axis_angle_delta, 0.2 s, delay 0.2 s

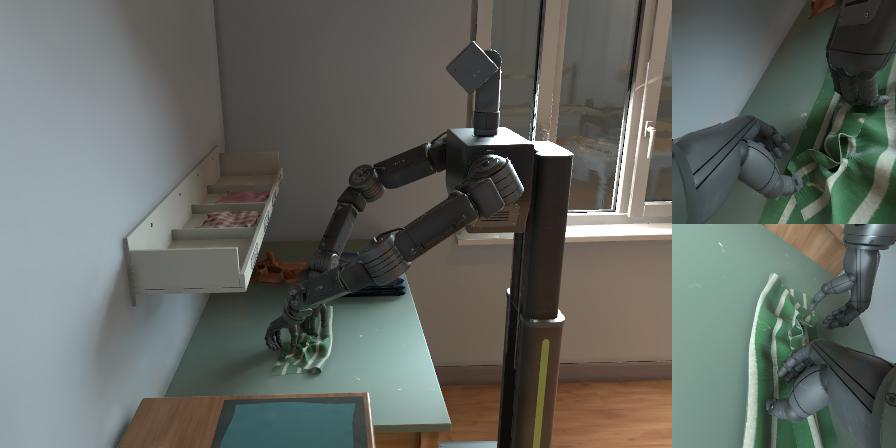R 506 -70 18, -13 -19 -97, 56 80 -23, 29, tips 13 18 104, 18 60 105, 4 61 105, -10 61 102, -23 63 92. L 593 60 34, -4 3 -100, -82 57 5, 32, tips 12 -17 104, 18 -62 106, 3 -61 105, -10 -62 102, -23 -64 91. Base. Camera 425 1528 867, 1 -95 -31, -100 -1 -2

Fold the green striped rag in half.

right position: -0.1 0.0 -0.2; rotation: -0.56 0.83 -0.02 0.3; gripper: 3.1; thumb: 0.0 0.0 0.0; index: 0.0 0.0 0.0; middle: 0.0 0.1 0.1; ring: 0.0 0.0 0.0; little: 0.0 0.0 0.0
left position: 0.0 -0.1 -1.7; rotation: -0.30 -0.47 0.83 0.1; gripper: 3.2; thumb: 0.0 -0.1 0.0; index: 0.0 0.1 0.0; middle: 0.0 0.0 0.0; ring: 0.0 0.0 0.0; little: 0.0 0.0 0.0
base: 0.0 0.0 0.0
